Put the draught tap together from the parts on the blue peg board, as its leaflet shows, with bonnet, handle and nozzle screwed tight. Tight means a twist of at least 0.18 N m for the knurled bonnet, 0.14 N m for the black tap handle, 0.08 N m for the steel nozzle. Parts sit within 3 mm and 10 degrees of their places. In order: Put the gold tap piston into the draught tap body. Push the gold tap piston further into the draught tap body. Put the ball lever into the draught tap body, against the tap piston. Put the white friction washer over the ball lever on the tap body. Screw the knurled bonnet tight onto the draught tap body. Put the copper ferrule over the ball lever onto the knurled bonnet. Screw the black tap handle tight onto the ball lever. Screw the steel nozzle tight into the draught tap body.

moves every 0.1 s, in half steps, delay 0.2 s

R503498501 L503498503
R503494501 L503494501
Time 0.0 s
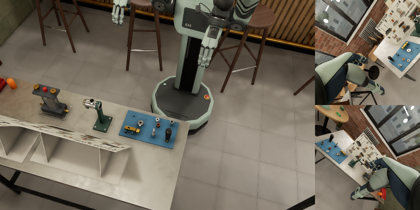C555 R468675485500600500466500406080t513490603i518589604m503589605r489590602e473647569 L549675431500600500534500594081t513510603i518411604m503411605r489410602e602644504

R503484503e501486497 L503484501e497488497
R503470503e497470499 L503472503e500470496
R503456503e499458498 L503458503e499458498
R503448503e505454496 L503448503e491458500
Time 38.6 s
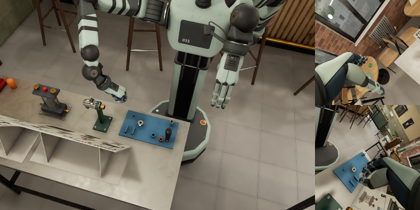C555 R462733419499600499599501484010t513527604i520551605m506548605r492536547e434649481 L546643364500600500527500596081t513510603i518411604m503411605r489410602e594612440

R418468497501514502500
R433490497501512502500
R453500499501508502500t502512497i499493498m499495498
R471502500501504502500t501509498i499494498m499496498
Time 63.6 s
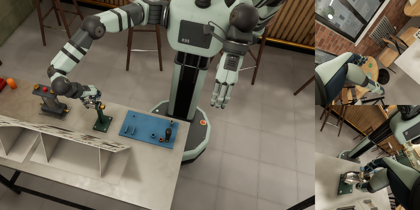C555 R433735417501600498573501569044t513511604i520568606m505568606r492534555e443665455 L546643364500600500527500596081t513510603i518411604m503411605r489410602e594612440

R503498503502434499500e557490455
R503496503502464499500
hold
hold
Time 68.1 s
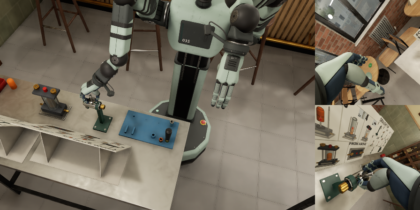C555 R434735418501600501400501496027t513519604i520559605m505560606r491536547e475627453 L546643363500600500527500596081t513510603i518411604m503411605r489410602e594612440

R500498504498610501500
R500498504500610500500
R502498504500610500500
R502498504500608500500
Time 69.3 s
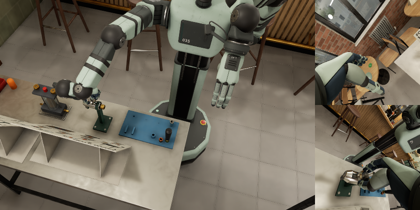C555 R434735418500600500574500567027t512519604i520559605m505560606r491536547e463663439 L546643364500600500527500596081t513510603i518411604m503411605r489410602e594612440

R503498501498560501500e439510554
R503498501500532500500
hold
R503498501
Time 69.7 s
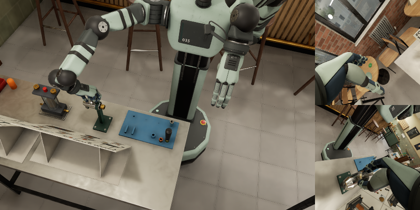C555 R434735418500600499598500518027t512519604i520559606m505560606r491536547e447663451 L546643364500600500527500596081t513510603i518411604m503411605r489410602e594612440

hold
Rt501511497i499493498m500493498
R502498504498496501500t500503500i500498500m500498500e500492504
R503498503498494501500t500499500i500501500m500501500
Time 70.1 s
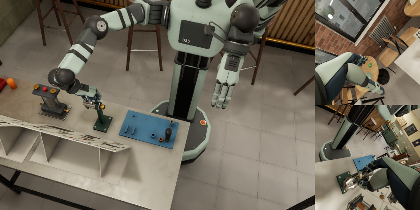C555 R434735418500600500599500516027t513519604i520559606m505560606r491536547e445663452 L546643363500600500527500596081t513510603i518411604m503411605r489410602e594612440

R503498503498492501500
R503500503498486501500t500499500i500501500m500501500
R503500503498464501500t500499500
R503498503499440503500t500497500i500503500m500503500
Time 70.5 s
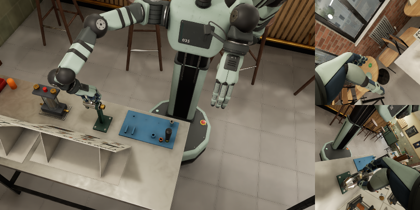C555 R433735418501600499598500519031t513518604i521561606m504562606r491536547e445662453 L546643364500600500527500596081t513510603i518411604m503411605r489410602e594612440

R504498500499416503500t500493500i499507500m500506499r500499503
R504498500498398501500t500494500m501506499r501498505
R504498500500390500500i500503499m501503499r501498506
R503498501500390500500r500499505
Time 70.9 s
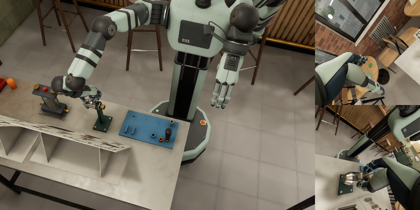C555 R434735417500600499577501564040t513514604i520566606m504567606r491535548e454658446 L546643363500600500526500596081t513510603i518411604m503411605r489410602e594612440

R503498503498392501500m500499500r500500504
R503498503498392501500
R503498501499392503500
R503498501501392502500
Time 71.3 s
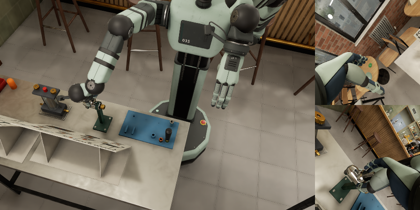C555 R434735417502600499505501600044t513511604i520567605m505568605r492534555e471651439 L546643363500600500527500596081t513510603i518411604m503411605r489410602e594612440

R503498501500390500500
R504498500500390500500
R503498501498392501500
R501500502498392501500
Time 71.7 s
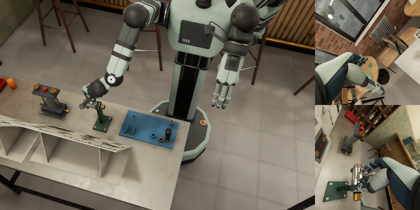C555 R434735418502600501430501572044t513511604i520567605m505568605r492534555e485640439 L546643363500600500527500596081t513510603i518411604m503411605r489410602e594612440

R501500502498392501500e521468522
R503498501500390500500
R503498501500390500500
R501498502497392499500
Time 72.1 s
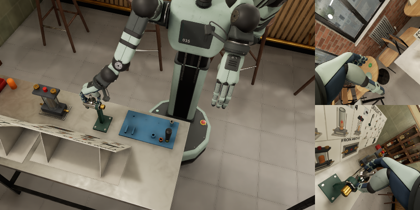C555 R434735418501600502400501499044t513511604i520567605m505568605r492534555e492631444 L546643364500600500527500596081t513510603i518411604m503411605r489410602e594612440

R499498503497398499500
R497498503498402501500
R497500503500402500500
R499498503500400500500
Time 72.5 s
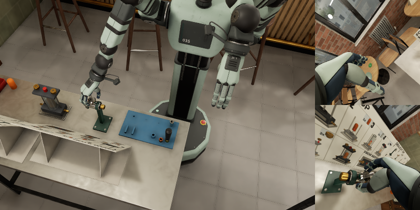C555 R434735418500600502430502429044t513511604i520567605m505568605r492534555e481625453 L546643363500600500527500596081t513510603i518411604m503411605r489410602e594612440

R501498502500398500500
R503498501497392499500
R501500502499390498500
R501500502500390500500
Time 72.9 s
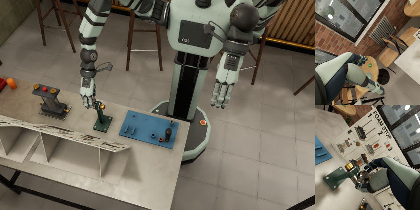C555 R434735418499600501496501400044t513511604i520567605m505568605r492534555e461626464 L546643364500600500527500596081t513510603i518411604m503411605r489410602e594612440

R501500502500390500500
R502498504500390500500
R502498504500390500500
R502498504500390500500
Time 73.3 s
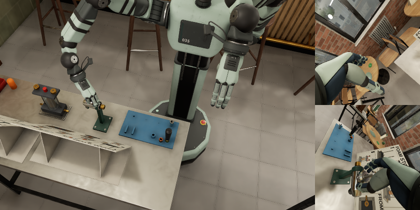C555 R434735417499600500571501430044t513511604i520567605m505568605r492534555e449637464 L546643363500600500527500596081t513510603i518411604m503411605r489410602e594612440

R502498504500390500500
R502498504500392500500
R500498504501392502500
R500498504501392502500
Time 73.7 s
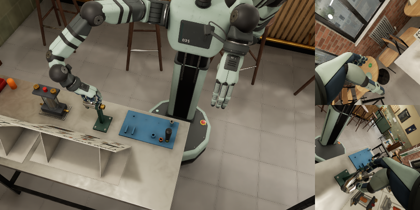C555 R434735417500600498600500505044t513511604i520567605m505568605r492534555e443653459 L546643363500600500527500596081t513510603i518411604m503411605r489410602e594612440

R502498504501392502500e528522459
R503498503501392502500e555494442
R505496502501402502500e567484439
R507496501502420499500e564490447
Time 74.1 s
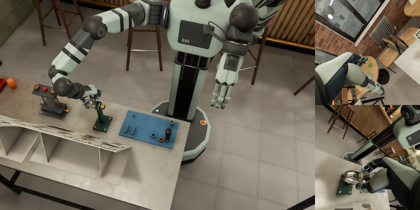C555 R433735418500600498565501576044t513511604i520567605m505568605r492534555e445664453 L546643364500600500527500596081t513510603i518411604m503411605r489410602e594612440

R505498502502450499500
R502498504500478500500
hold
hold
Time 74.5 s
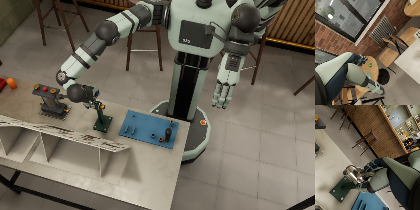C555 R434735417501600499521500598044t513511604i520567605m505568605r492534555e457661443 L546643363500600500527500596081t513510603i518411604m503411605r489410602e594612440

hold
hold
R505498502500502500500t500502500i499498500m500498500e505496498
R503498503500504500500t500505500i499495500m500495500e507492497
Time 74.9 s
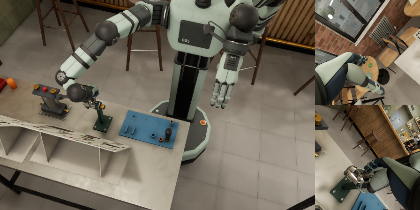C555 R434735418501600499520501598044t513511604i520567605m505568605r492534555e457662442 L546643364500600500527500596081t513510603i518411604m503411605r489410602e594612440

R504498505499506503500m500495500e504496498
R504498505498506501500t500505500i500496500m500495500
R504498505500506500500t500504500i500496500m500495500
R502498504500512500500t500504500i500496500m500495500
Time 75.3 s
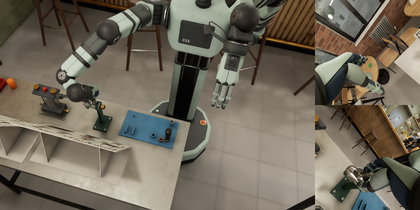C555 R434735417501600499523501597035t513515604i520563605m505563605r492534555e458660442 L546643364500600500527500596081t513510603i518411604m503411605r489410602e594612440

R502500504500530500500t500504500i500496500m500501500
R503500503500550500500t501505499i500499500m500497499
R502500504500572500500t502516496i499494499m500491497r500500498
R502500504500588500500t503520494i499491498m500488496
